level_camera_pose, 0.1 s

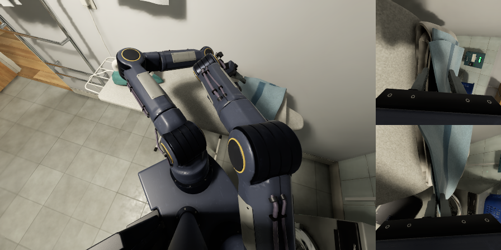R 188 529 340, 57 81 -12, 77 -59 -24, 7. L 255 590 522, 82 53 -20, 51 -85 -17, 44. Camera 1584, 0 90 44, 100 0 0
R547632335557581488577441476007 L564647381582553480551415483044

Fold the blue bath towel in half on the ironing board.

R547632335557581488577442476004 L569647379582553480551415483044
